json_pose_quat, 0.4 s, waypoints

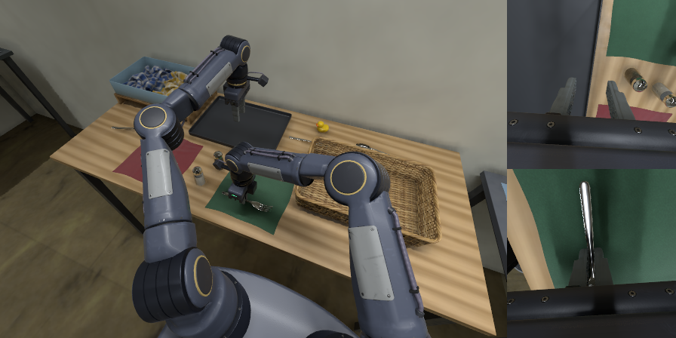R 396 239 21, 0 1 -100, 100 3 0, 7. L 619 359 193, 0 0 -100, -100 -9 0, 40. Base. Head 25 52. Camera 42 34 717, 56 26 -79, 42 -91 0
{"right": {"position": [0.396, 0.239, 0.021], "rotation": [0.004, -0.697, -0.717, -0.001], "gripper": 0.007}, "left": {"position": [0.619, 0.359, 0.193], "rotation": [0.001, 0.737, -0.676, 0.002], "gripper": 0.040}, "base": [0.000, 0.000, 0.000], "head": [0.435, 0.907]}

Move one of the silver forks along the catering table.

{"right": {"position": [0.397, 0.240, 0.016], "rotation": [0.002, -0.698, -0.717, 0.001], "gripper": 0.021}}
